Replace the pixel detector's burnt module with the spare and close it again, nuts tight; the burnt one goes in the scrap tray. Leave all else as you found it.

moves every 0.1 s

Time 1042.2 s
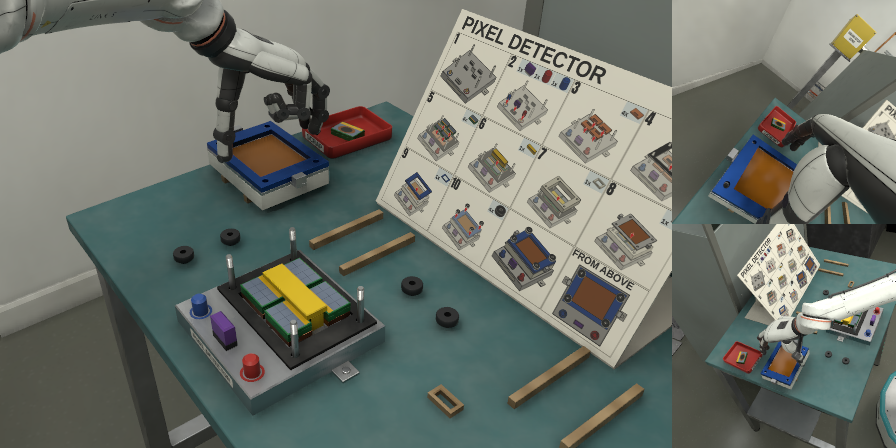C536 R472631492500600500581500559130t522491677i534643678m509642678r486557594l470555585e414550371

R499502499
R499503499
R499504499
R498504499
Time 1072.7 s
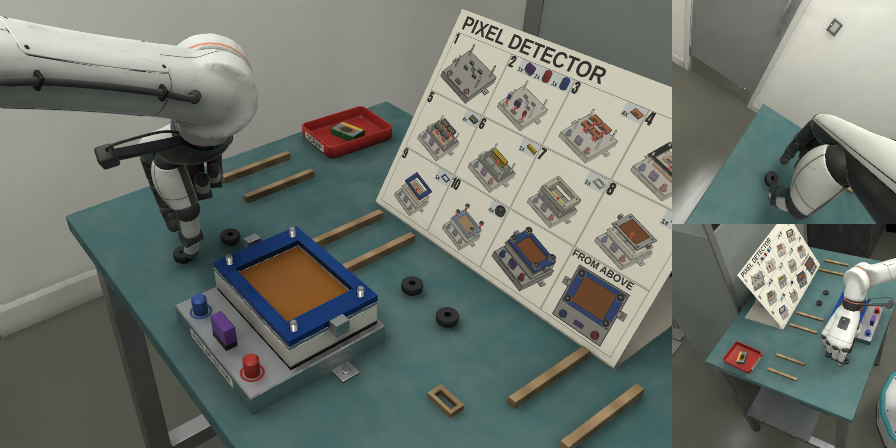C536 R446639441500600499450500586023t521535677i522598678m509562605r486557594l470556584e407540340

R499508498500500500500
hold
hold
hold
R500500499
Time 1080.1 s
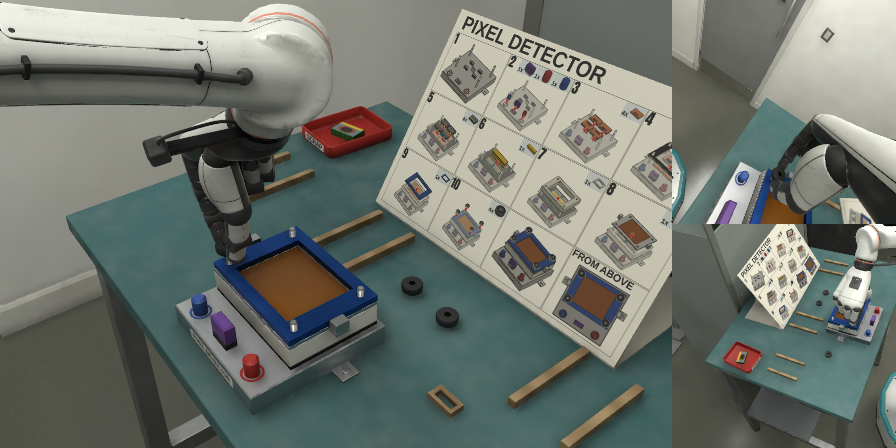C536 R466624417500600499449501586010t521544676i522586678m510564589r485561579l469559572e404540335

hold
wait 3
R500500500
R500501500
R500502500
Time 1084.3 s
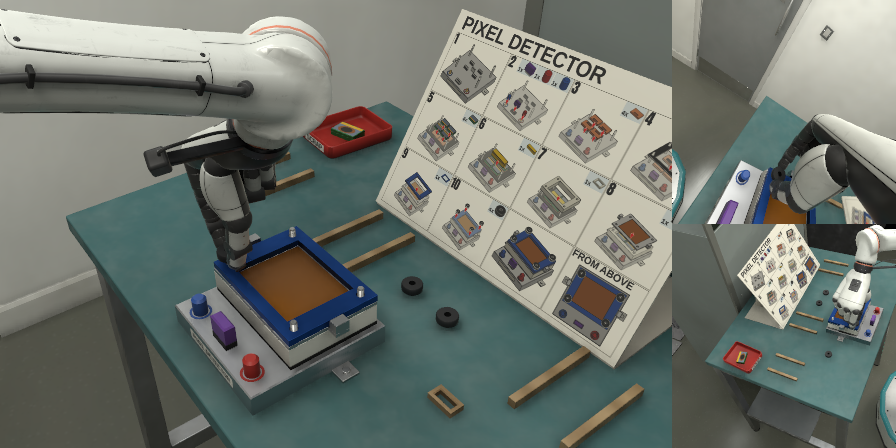C536 R466627417500600500451501587010t522544677i522586678m510564589r485561579l469559572e404540335

R500500499500514500500
R499500499500521500500
R499500499500525499500
R500500499501526499500
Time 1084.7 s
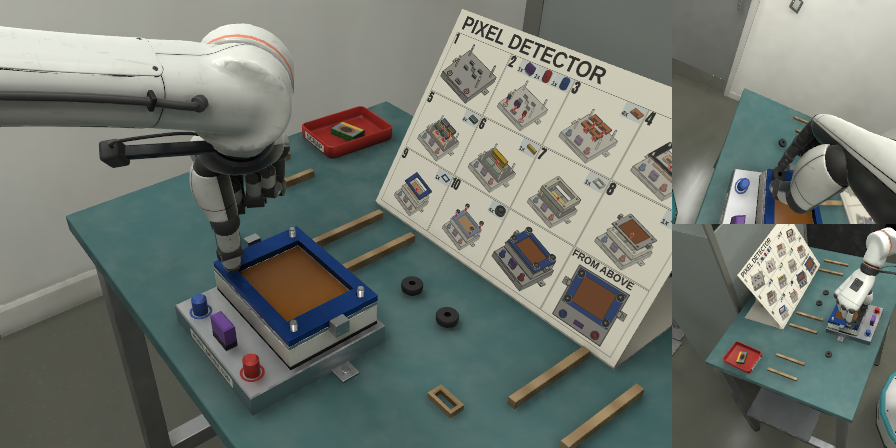C536 R466627417500600499482501598010t521544677i522586678m510564589r485561579l469559572e397540330

R500500499501526499500
R500500499500526499500
R500500499500526499500
R499501499500527499500
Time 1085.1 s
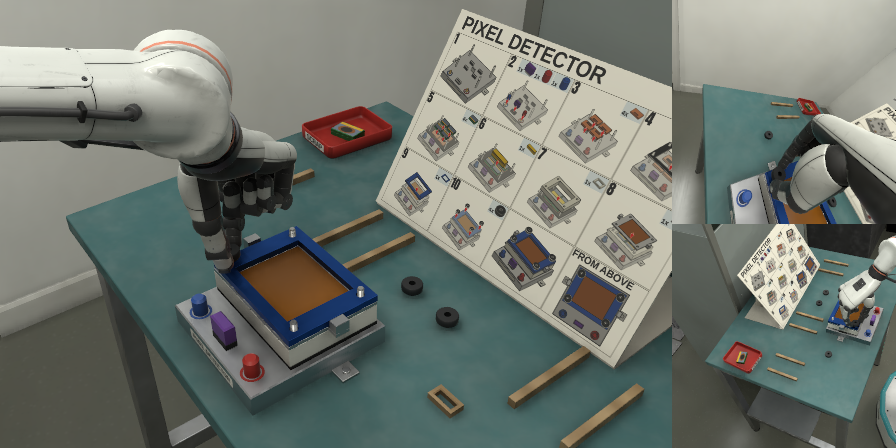C536 R467627417499600499522501598010t521544677i522586678m510564589r485561579l469559572e387541322

R499501499500525498500
R500501499500524498500
R500501499500523499500
R500502499500522499500
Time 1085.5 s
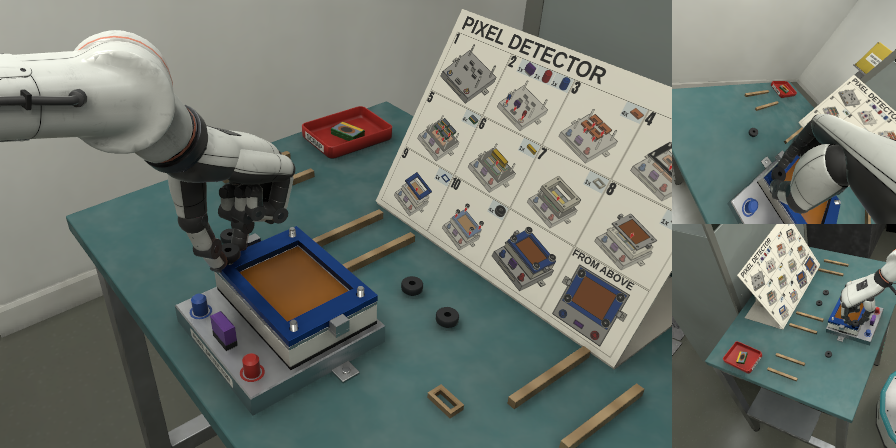C536 R467627417499600499551501586010t521544676i522586678m510564589r485561579l469559572e383543315

R500502499500522499500
R500502499500522499500
R499502499500522499500
R499502500499522499500
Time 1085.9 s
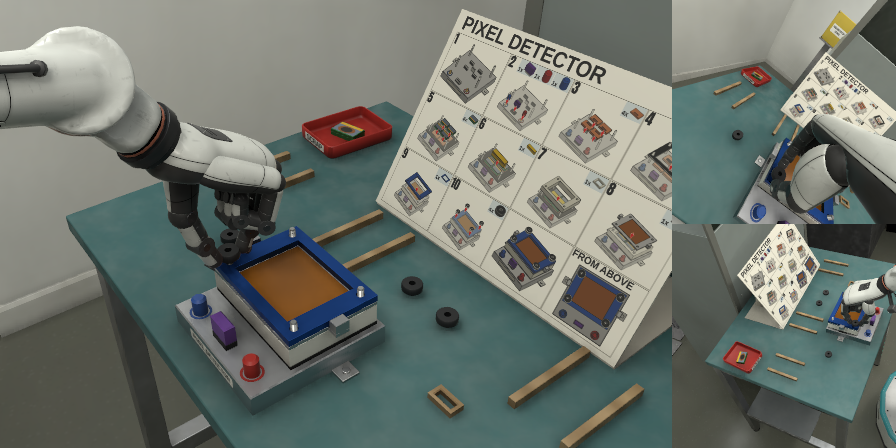C536 R467627417499600500577500564010t521544676i522587678m510564589r485561579l469559572e383544310

R500502500499524500500
R500502500499525500500
R500501500499526499500
R500501500499526499500
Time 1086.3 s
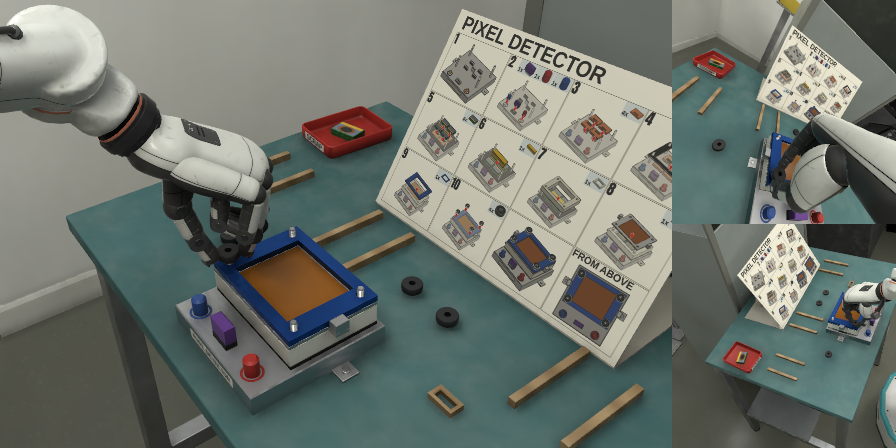C536 R467627417500600501595500531010t521545676i522587678m510564589r485561579l469559572e389543311

R500501500499526500500
R500501499499526500500
R500501500499527500500
R500501500499526501500
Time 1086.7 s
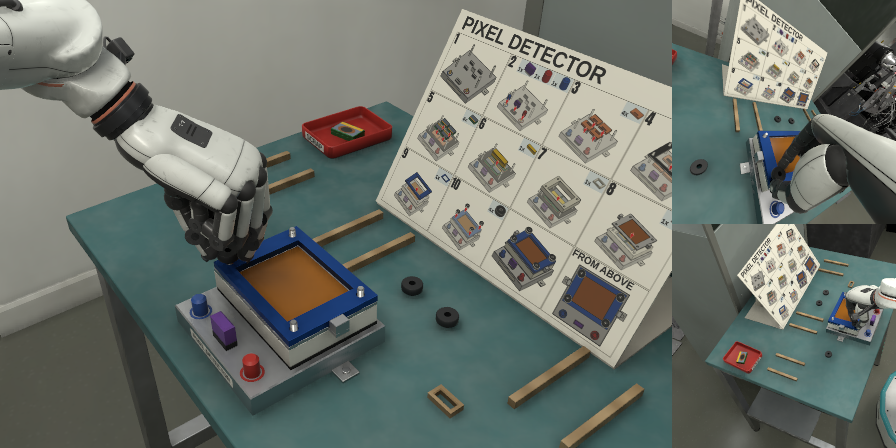C536 R467627417500600501599500486010t522545676i522587678m510564589r485561579l469559572e395541319

R500501500499526501500
R500501500498526500500
R500501500498526500500
R500501500499526501500
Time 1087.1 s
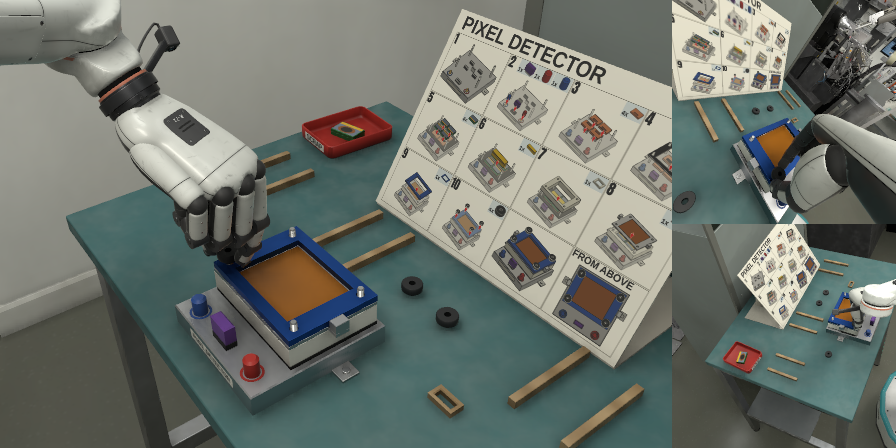C536 R467627417501600501586500449010t522545676i522587678m510564589r485561579l469559572e400540332

R500502500500527501500
R500502500499526501500
R501501500499526501500
R501502500499526501500
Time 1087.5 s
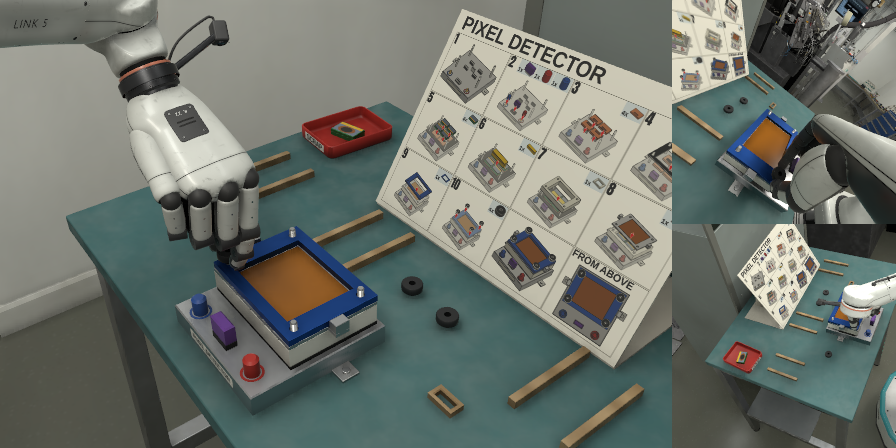C536 R467627416500600501559500419010t521545676i522587678m510564589r485561579l469559572e405541344

R501502500499526501500
R501501500500524500500
R501501499500519500500
R501501499500513501500
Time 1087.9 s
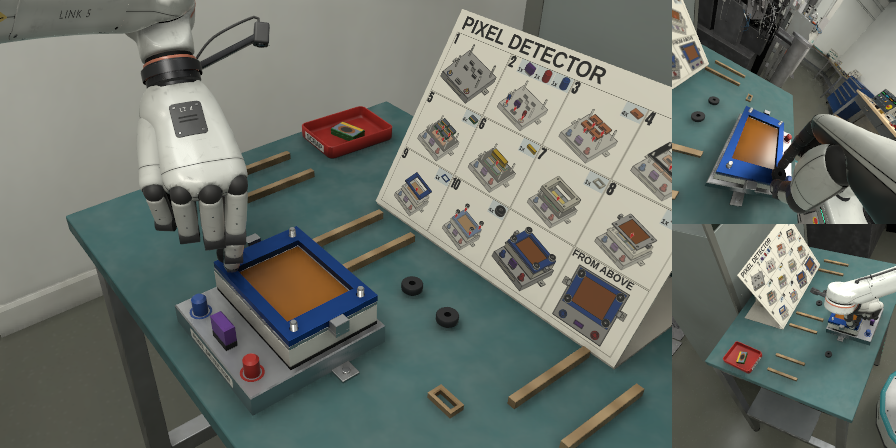C536 R467627416501600501533500406010t521545676i522587678m510564589r485561579l469559572e409543353

R501501499500507501500
hold
hold
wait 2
R500499499
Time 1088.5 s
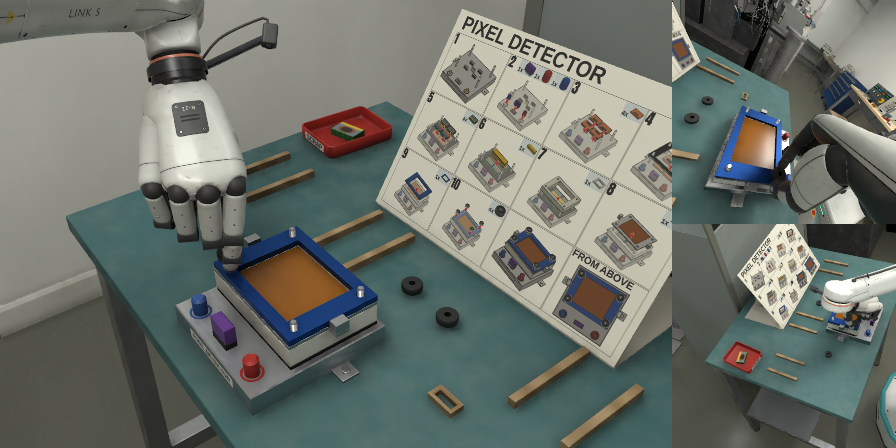C536 R467627416500600501527501404010t521545676i522587678m510564589r485561579l469559572e410543354

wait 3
Rt502507498i501493498
Rt501502499i500498499
Rt500499500i500501500
Rt500499500i500501500
Rt500498500i500502500
Rt500498500i499502500
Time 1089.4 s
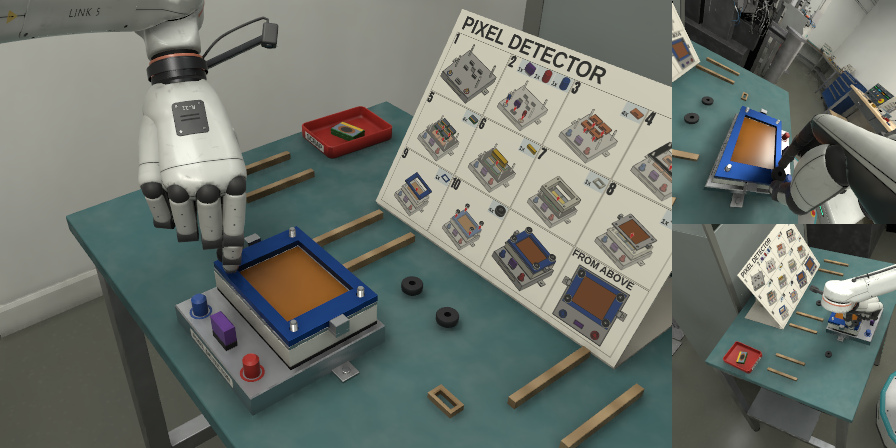C536 R467627416500600501527501404013t521542676i522589678m510564589r485561579l469559572e410543354

Rt500495500i499507500m500499502r500499502l500499502
R500500499t500494500i499508500m500500503
Rt500496500i500505500m499500507r500497508l500499506
Rm500496509r500498506l502496506
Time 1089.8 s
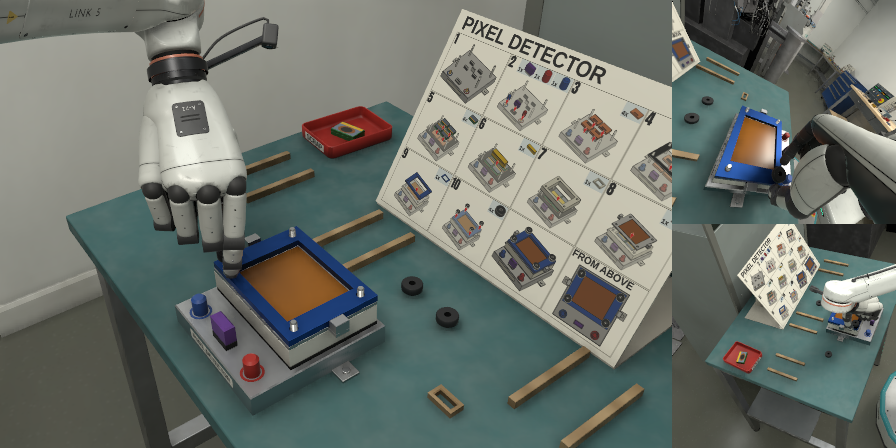C536 R467627416500600501527501404023t521536676i521597678m509564593r486559583l468558575e410543354

R500499499500498500500m500498510l501498507
R500500499500490500500m500501505r501498505l501499506
R500501499500479500500m499502505
R500500498500466500500m499500503r500500503
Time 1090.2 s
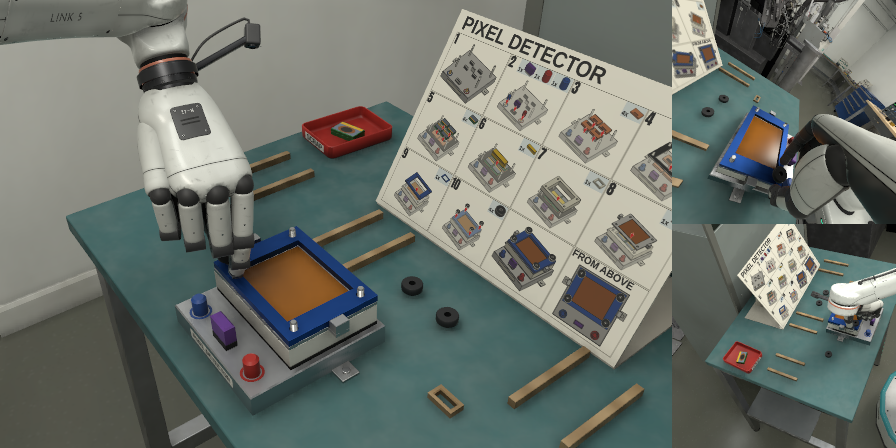C536 R467627417500600500542500409022t521536676i522597678m509563602r486556591l470556583e408542351

R500499498500455500500r499501502l500500501
R500498499501451499500m500500502r500501502
R499498500501451499500r500500502
R499498499501451500500m500500501
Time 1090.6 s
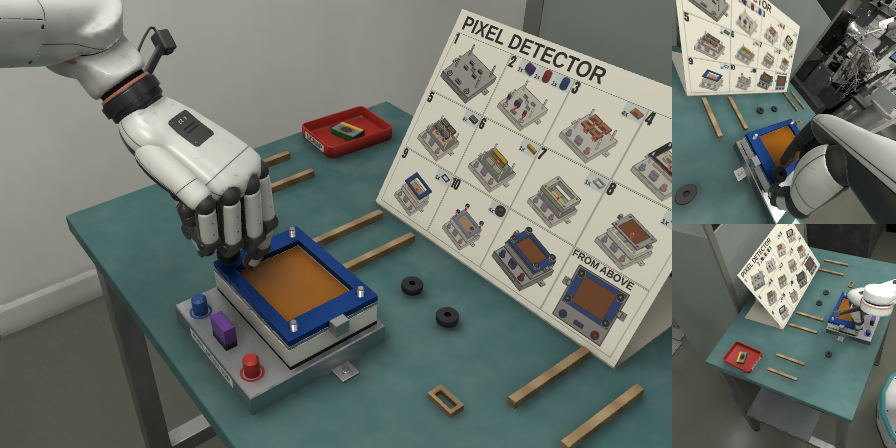C536 R467628417499600499595501468022t521536676i522597679m509562605r486557593l469556584e400540331

R499498499501452500500
R499498499502456499500
R499498499502462499500
R499499498502467500500
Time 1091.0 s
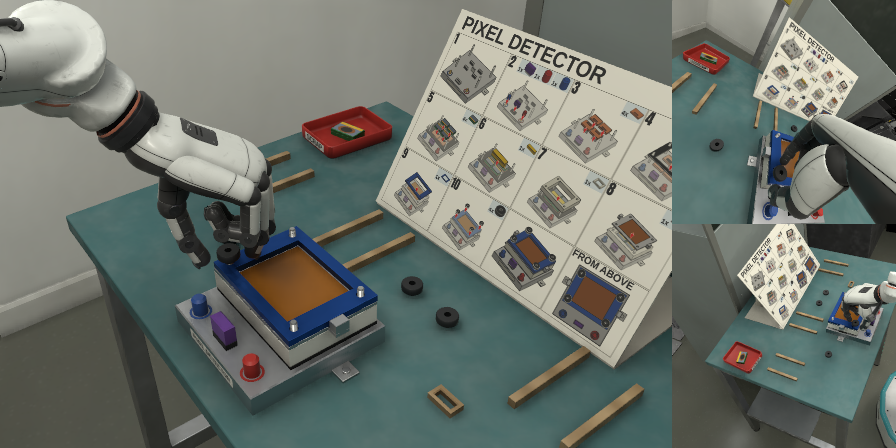C536 R466627417499600498595502531022t521536676i522597679m509562605r486557594l469556584e391542313

R500499498502472500500
R501498499502476499500
R501498499501477500500
R500499499501478500500
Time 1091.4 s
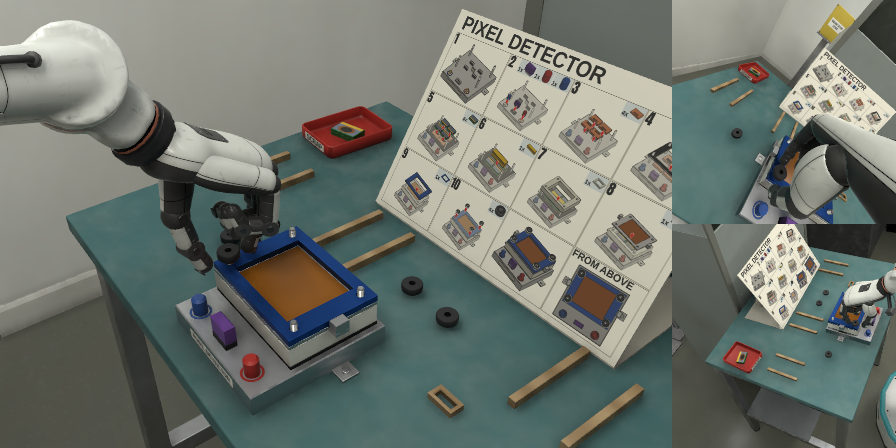C536 R466627417500600498577502564022t521536676i522597679m509562605r486557594l469556584e385544310

R501499499502479500500
R501499499501479500500
R501499500501479500500
R501500500501479501500
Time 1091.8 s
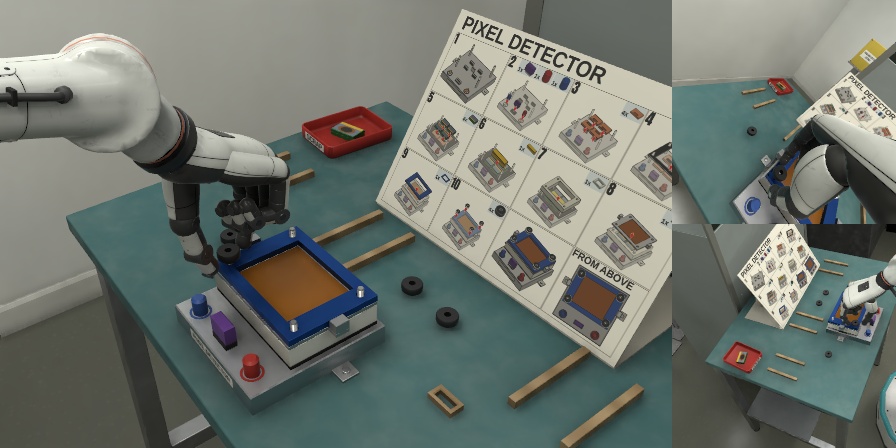C536 R466627417501600498555501583022t521536676i522597679m509562605r486557594l469556584e382544313

R501500499501478501500
R501499500501476501500
R501499500501475501500
R501500500501475501500
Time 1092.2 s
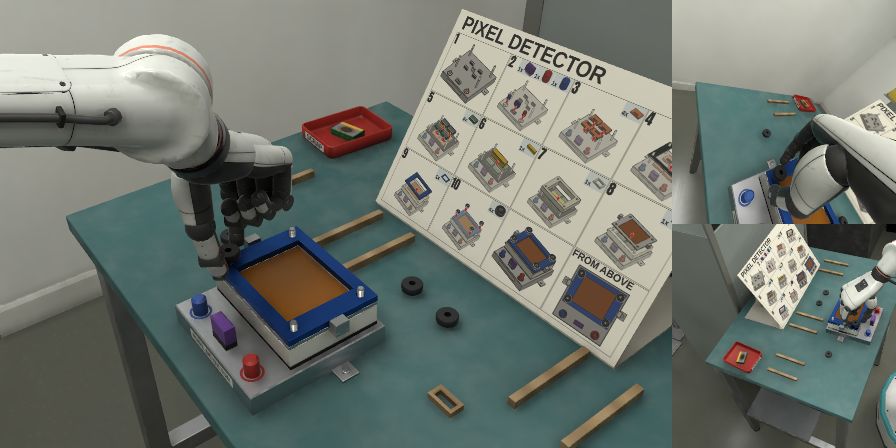C536 R466627416501600499518501598022t521536676i522597679m509562605r486557594l469556584e385542320

R500500500500473501500
R500500500500469501500
R501500500500465502500
R501499501500466502500
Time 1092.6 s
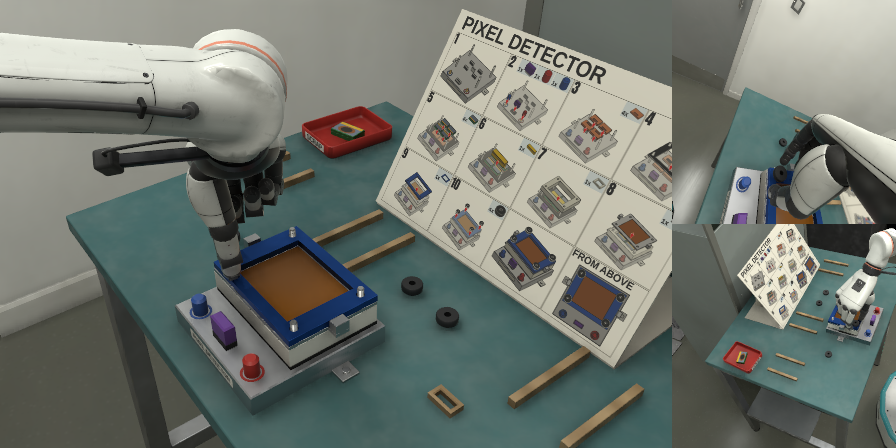C536 R466627416502600500470501595022t521536676i522597679m509562605r486557594l469556584e395540329

R501500500499471502500
R501500500499482501500
R500500500499493501500
hold
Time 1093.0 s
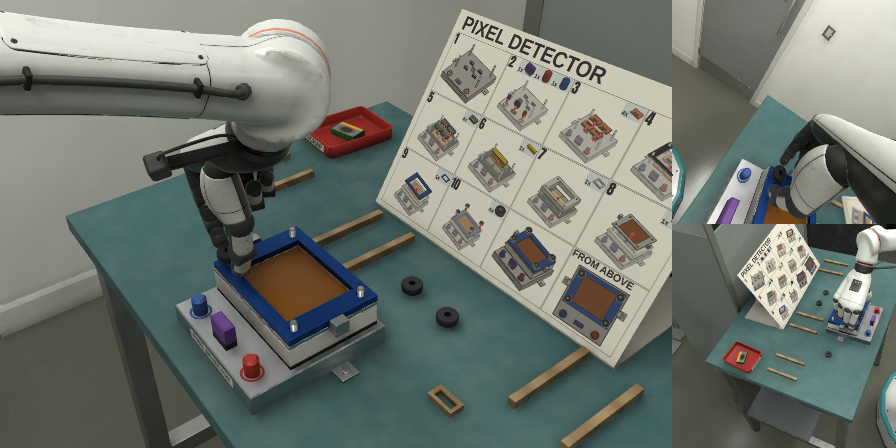C536 R466627417501600500449501586022t521536676i522597679m509562605r486557594l469556584e404540335

R500499499500500501500i499498499
Rt500505500i500493499
Ri500495500
Rt500504500i500496500
